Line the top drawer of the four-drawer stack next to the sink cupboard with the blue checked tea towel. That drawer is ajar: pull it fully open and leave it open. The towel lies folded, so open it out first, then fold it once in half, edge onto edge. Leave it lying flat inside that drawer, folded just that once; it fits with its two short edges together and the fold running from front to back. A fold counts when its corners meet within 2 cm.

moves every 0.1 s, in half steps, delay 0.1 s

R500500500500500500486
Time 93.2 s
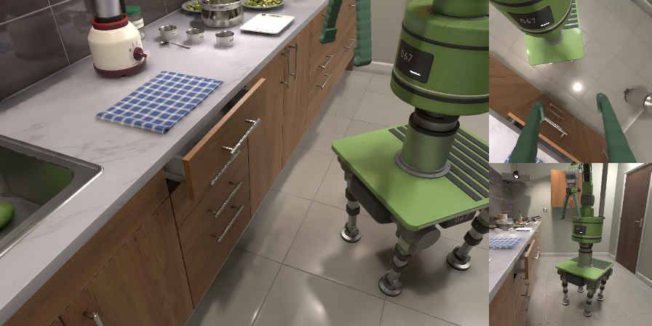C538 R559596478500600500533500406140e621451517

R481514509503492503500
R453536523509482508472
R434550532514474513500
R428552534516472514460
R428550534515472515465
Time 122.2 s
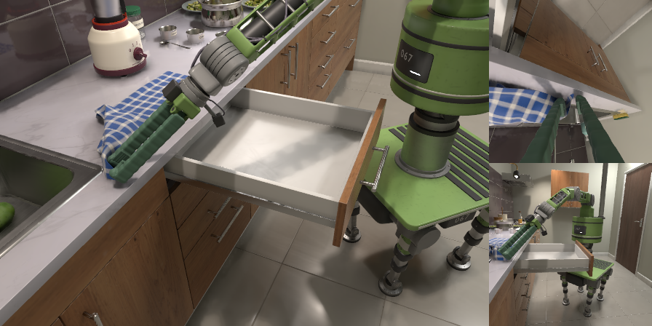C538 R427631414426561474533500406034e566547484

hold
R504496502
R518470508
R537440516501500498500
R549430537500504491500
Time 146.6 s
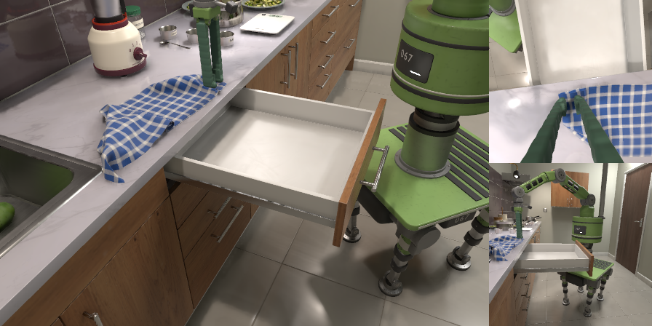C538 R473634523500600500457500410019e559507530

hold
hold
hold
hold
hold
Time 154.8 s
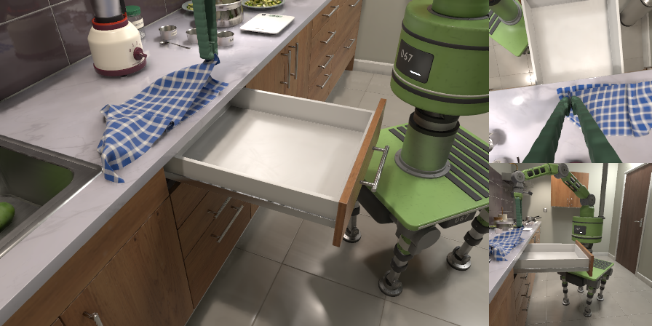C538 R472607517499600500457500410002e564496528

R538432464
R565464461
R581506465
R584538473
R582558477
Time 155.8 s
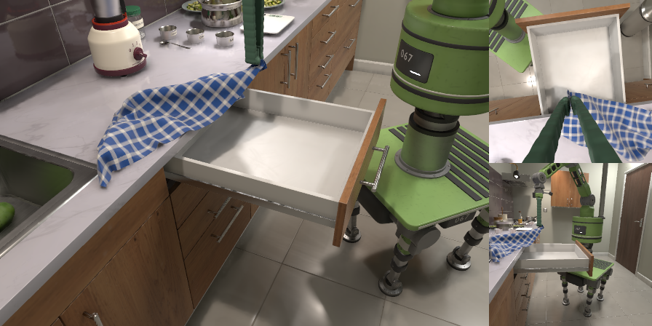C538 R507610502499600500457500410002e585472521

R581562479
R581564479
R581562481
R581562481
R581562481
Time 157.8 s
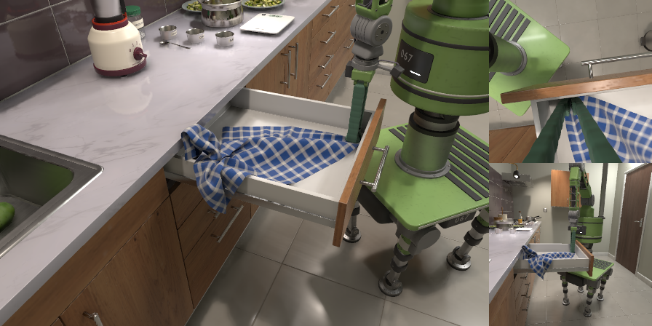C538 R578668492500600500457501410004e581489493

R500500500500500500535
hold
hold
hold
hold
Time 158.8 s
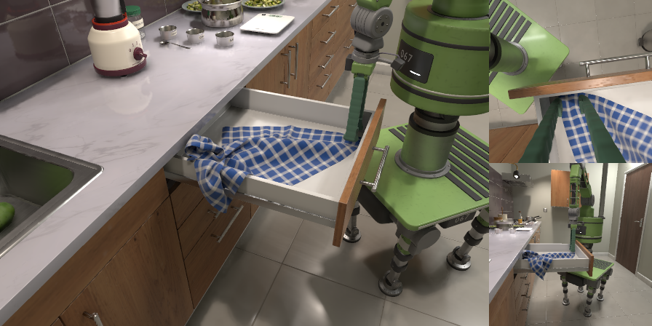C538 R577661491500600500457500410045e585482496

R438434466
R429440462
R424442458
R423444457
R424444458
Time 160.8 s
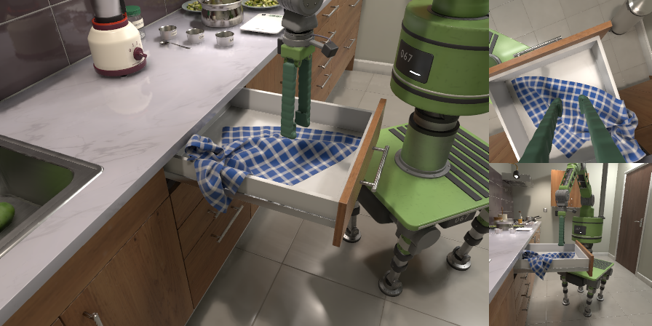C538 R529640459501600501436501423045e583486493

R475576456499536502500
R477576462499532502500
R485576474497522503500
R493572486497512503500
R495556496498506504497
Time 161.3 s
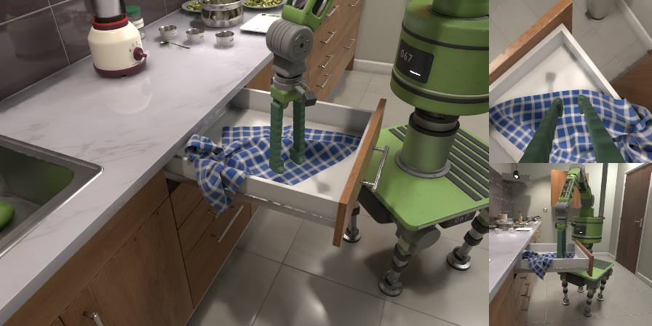C538 R524660449501600501416502446042e576505484

R498540499
R498520499
R500506500
hold
R500500500500498500490
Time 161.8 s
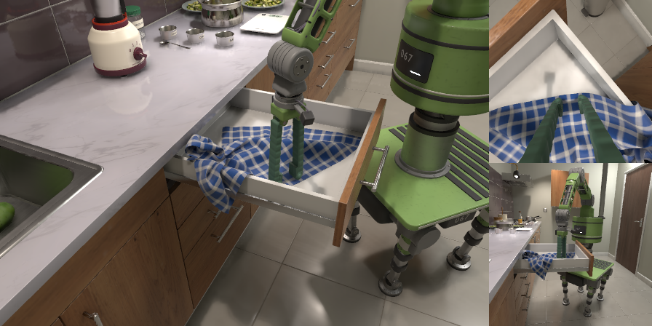C538 R523670448500600500415500448040e574512483

R500500500500500500490
R500500500500500500490
R500502500500500500490
R500500500500500500490
R500500500500500500490
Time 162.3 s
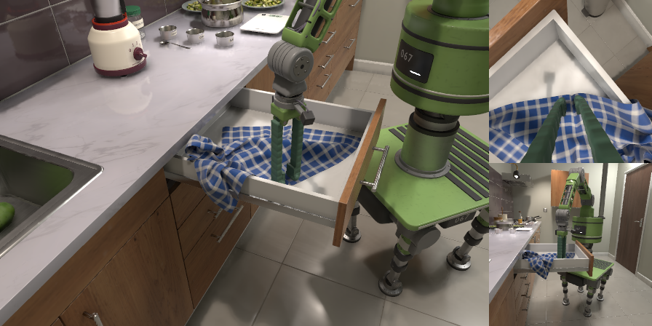C538 R523670448500600500415500448020e574512483

R500500500500500500492
R500500500500500500495
R500500500
R500500500500500500495
hold
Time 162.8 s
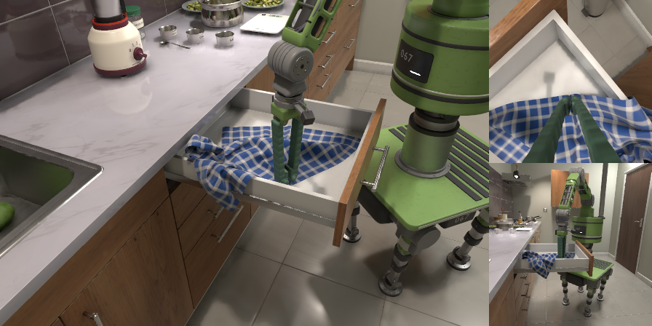C538 R523670448500600500415500448002e574512483

hold
hold
hold
hold
hold
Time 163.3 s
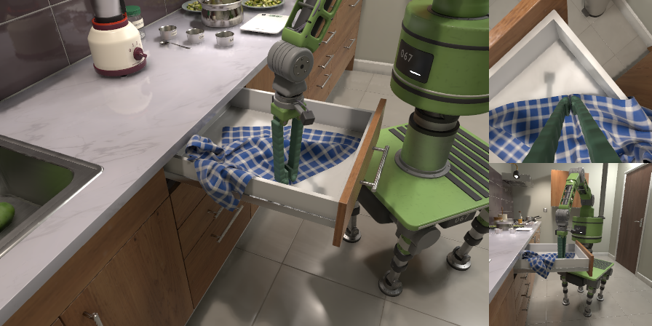C538 R523670448500600500415500448002e574512483

hold
R500502500
hold
hold
hold
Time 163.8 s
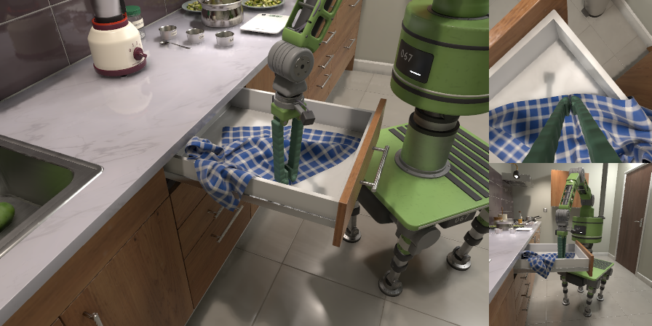C538 R523670448500600500415500448002e574512483

hold
hold
hold
R501496498
R508476492
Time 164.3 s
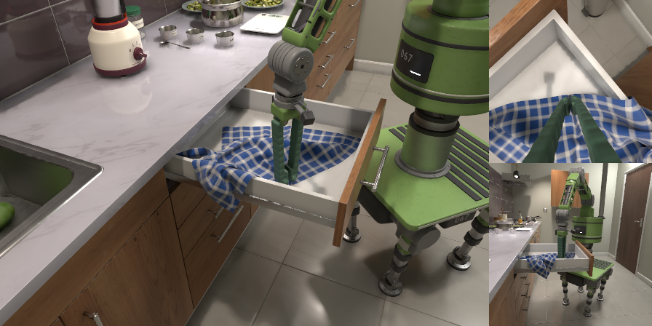C538 R523670448500600500415500448002e574512483

R515454485500496500500
R525452472500484500500
R536462459501472498500
R542476453501466498500
R544486454501464498500
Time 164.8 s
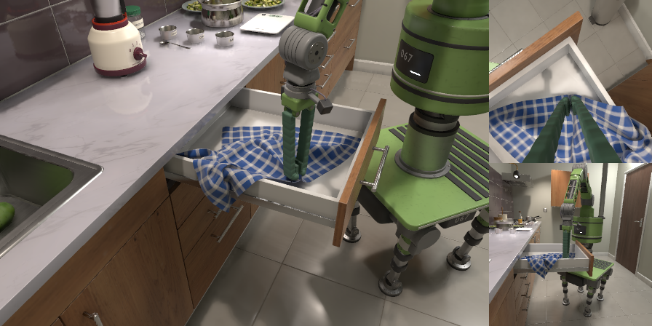C538 R530660441499600500423499436002e579504481

R543498451501464498500
R546512450499464497500
R550526450498464499500
R549534454498466499500
R538538464498476499500
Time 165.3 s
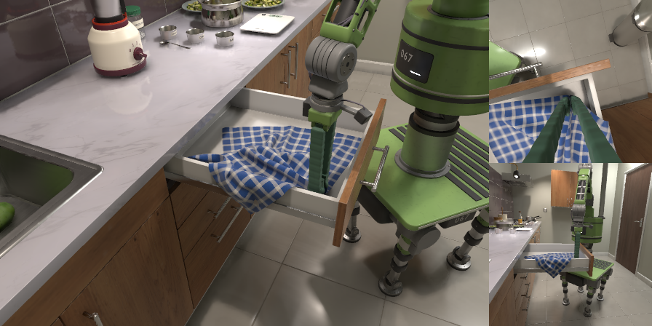C538 R543662428500600501449501414002e586505472

R525536478498488499533
R513522490
R503506497497498501500
R500500500
R501500503500500500500
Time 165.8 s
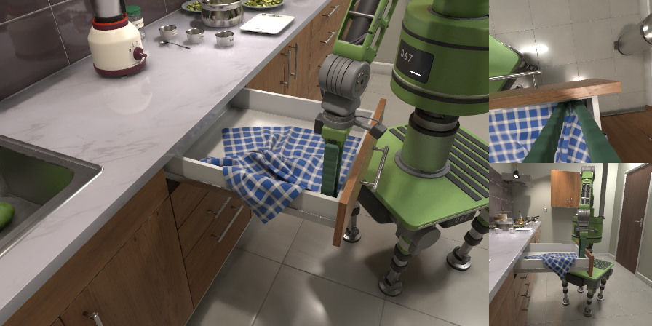C538 R547668424500600500457500410004e588510467

R500500500
hold
hold
hold
hold
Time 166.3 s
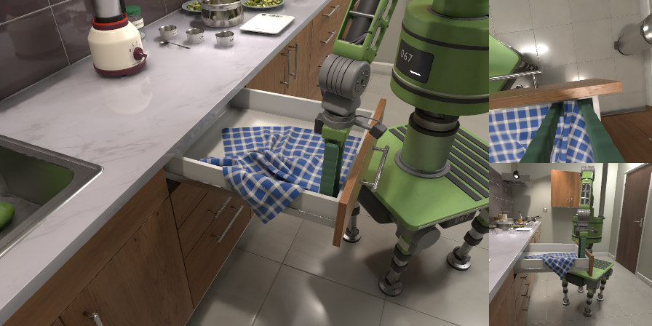C538 R547668424500600500457500410035e588509467

R499494502
R501468507
R500440515
R495426526
R489428539501500498503
R481436557
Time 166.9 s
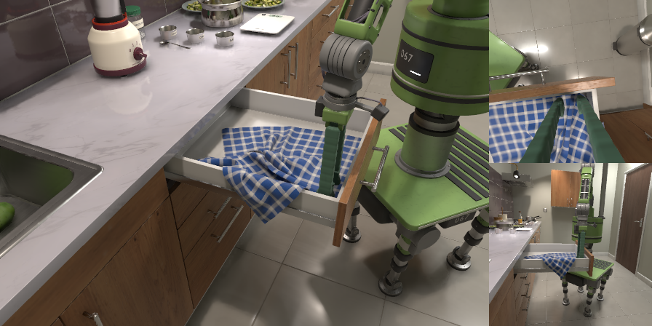C538 R547657427499600500457499410035e590500472

R472446573501500498504
R466450581
R466452583503500499506
R468452584
R468454584
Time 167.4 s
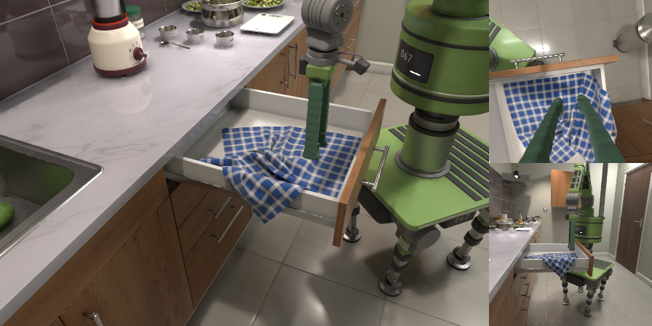C538 R539642446500600499457499410041e589486486

R466454583
R466454583502500501503
R466452583
R469456580
R474470565
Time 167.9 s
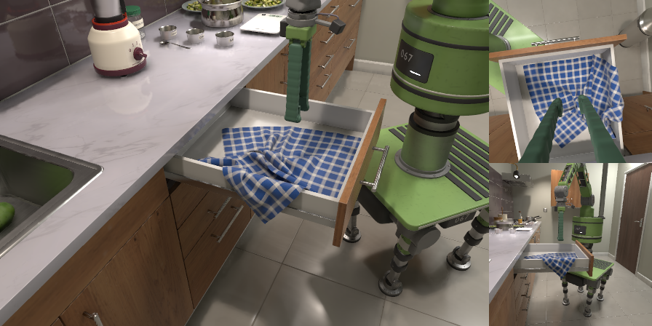C538 R530629469500600499457499410044e588476502

R483488545
R490498522
hold
hold
R500500500
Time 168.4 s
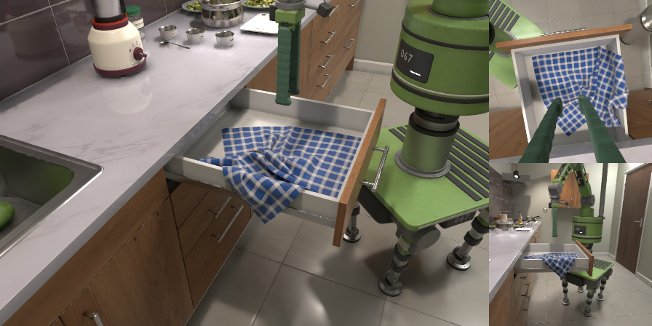C538 R526625480500600499457499410044e588473508

R493502497502500501500
R457510483507500510500
R420522467509500519500
R404528460511500525500
R401528461511500525500
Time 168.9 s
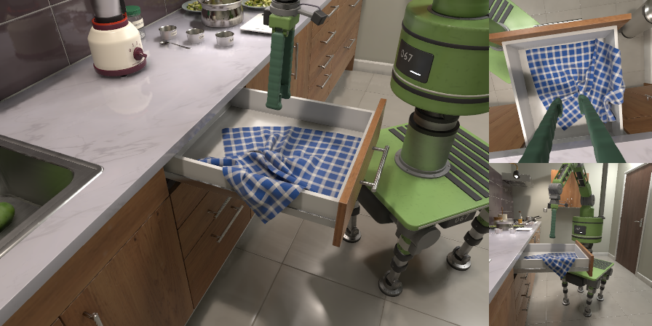C538 R517627476493600503457500410044e585478504

R404532460511500525500
R405540458511500525493
R408548460509500524500
R416552463506498520491
R436550472504498517500
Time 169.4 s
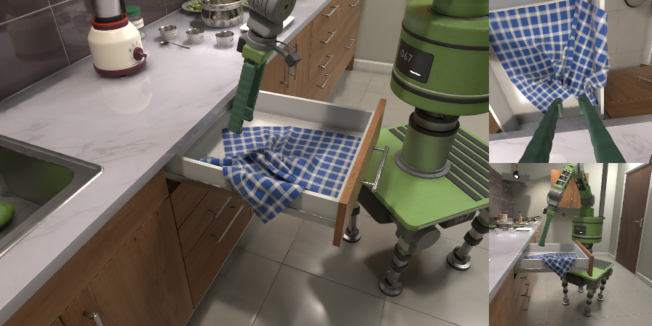C538 R492637465474596514457501410044e576496492

R456544481503500512500
R476524490
hold
hold
hold
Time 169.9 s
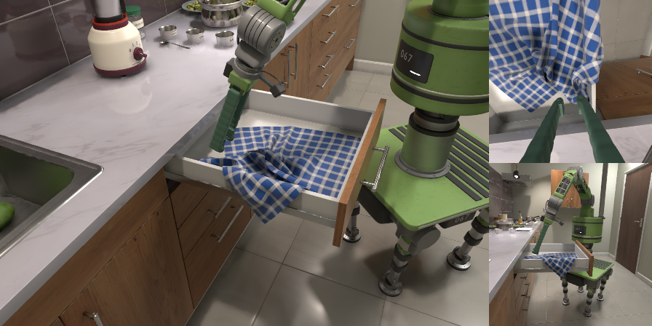C538 R481646461467593517457501410035e572509487

hold
hold
hold
hold
R470524498488498503497
R443546495478498506500
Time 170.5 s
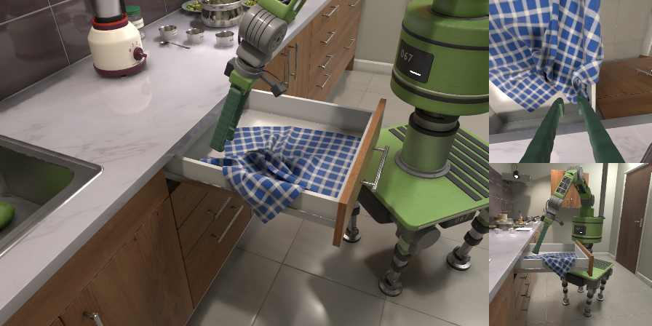C538 R481646461467593516457500410035e572508487

R444556499479500504500
R456554496485500504500
R470548498
R476546500
R482538501
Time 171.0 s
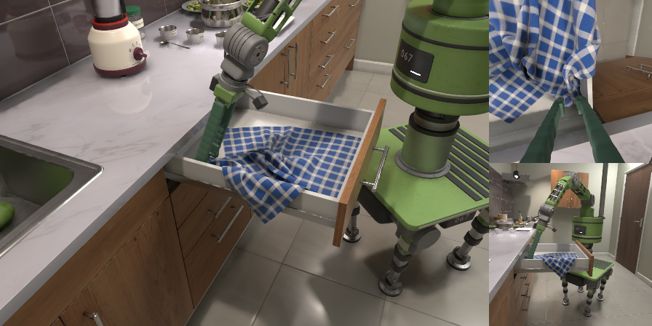C538 R470659460464593504457487411032e565521491

R488528501
R494514499
hold
hold
R499502497500500500490
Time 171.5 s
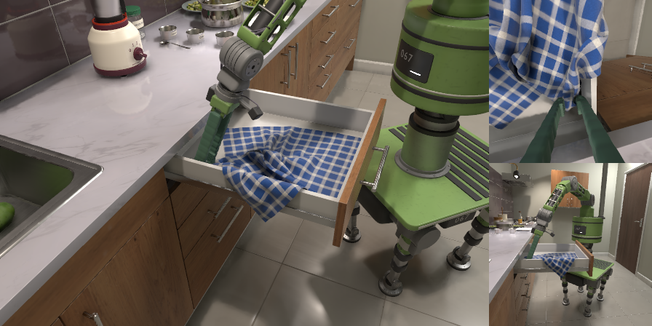C538 R467665460464593503458486410031e563527492

R499502497500500500490
R499502497500500500490
hold
hold
R500502500500500500490
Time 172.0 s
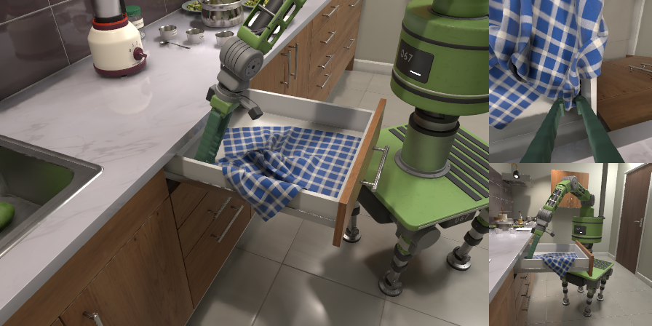C538 R467665460464593503458486410027e563527492

R501500503500500500490
R499500502500500500491
R500500500500500500494
hold
R500500500500500500495
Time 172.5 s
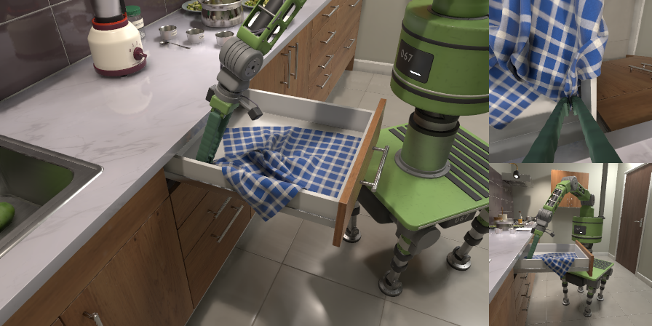C538 R467665460464593503458486410004e563527492

hold
hold
hold
hold
hold
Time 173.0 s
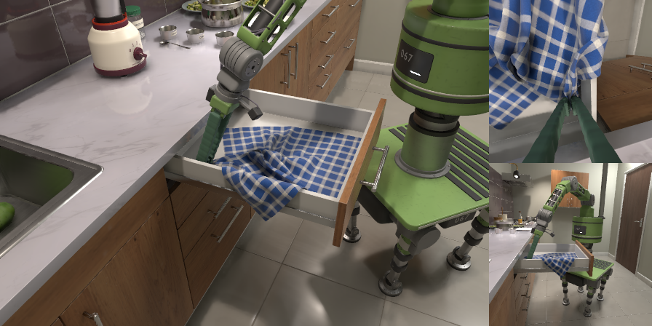C538 R467665460464593503458486410002e563527492

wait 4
R509476495
R517450490502500501500
R521430487505496502500
R521426487512490503500
R520420485516486503500
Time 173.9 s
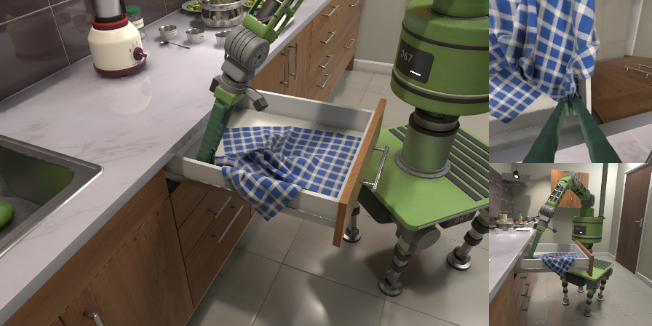C538 R470656458462592503459487410002e566518491

R518416484518486504500
R518416484517486505500
R517422486515486505500
R511452490510492502500
R503484497504498500500
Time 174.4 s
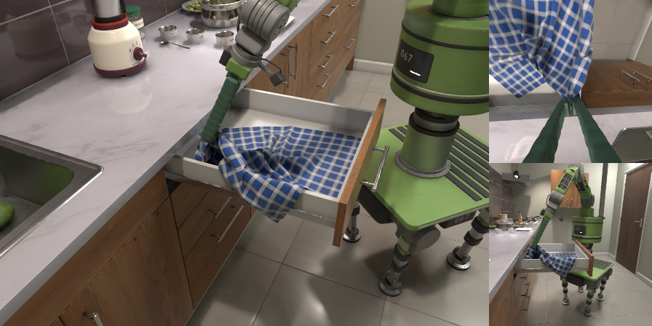C538 R475634454456589511473498404002e576502487

hold
hold
hold
hold
hold
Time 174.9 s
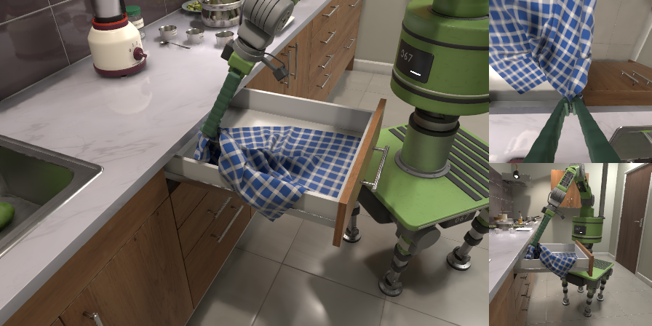C538 R475632454456589512473500404002e576501487

hold
hold
hold
hold
R492468488501488507500
R484438476501476513500
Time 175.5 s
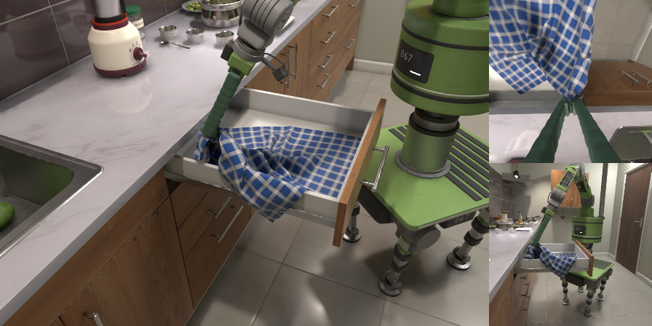C538 R475632454456589512474500403002e576501487

R482426470500470515500
R479436469500470515500
R475454456500470515500
R474474445500470515500
R469500432500472515500
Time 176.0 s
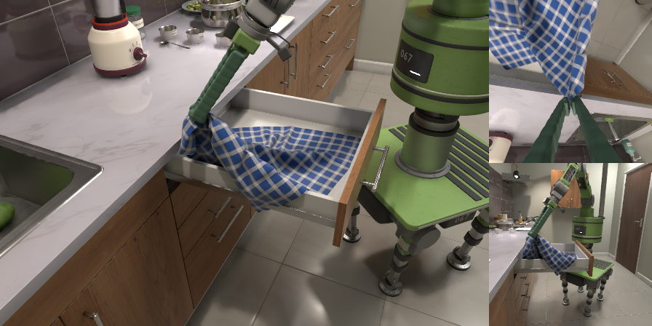C538 R469616444442581498502499400002e582491489

R464526423499476513500
R468546425499480513500
R472554433500484511500
R478562445499488508500
R483570453498492505500
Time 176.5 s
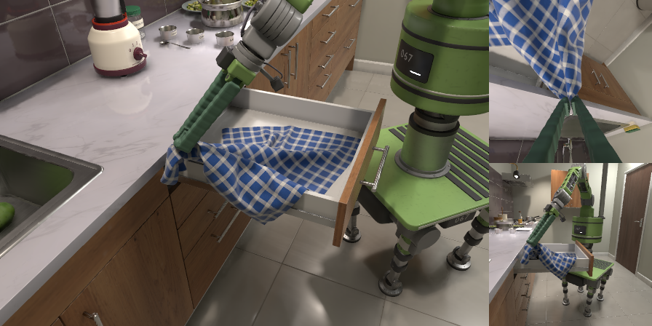C538 R462625425436576487520501402002e578504483

R488574462
R491574470
R494576473
R495572476
R496544485
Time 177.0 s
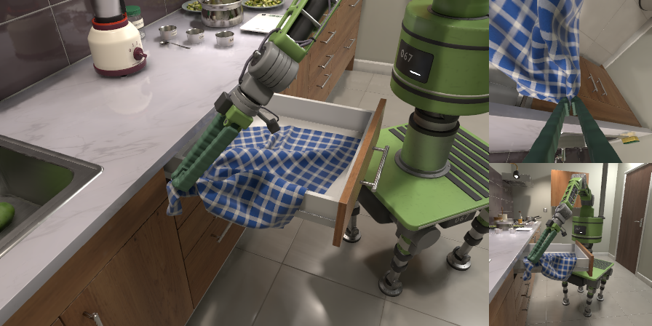C538 R460646416435575485522500403002e574524476

hold
hold
hold
hold
hold
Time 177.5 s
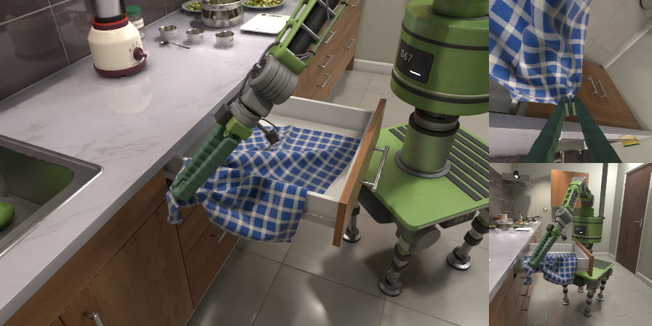C538 R459649415435574485523500403002e573530475

R500500500
hold
hold
hold
hold
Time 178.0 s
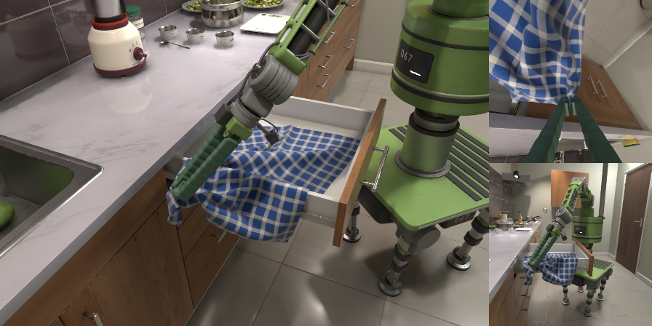C538 R459649415435574485523500403002e573530475

hold
hold
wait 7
R503522512501504494500
R506542527503510488500
R505552533501512487500
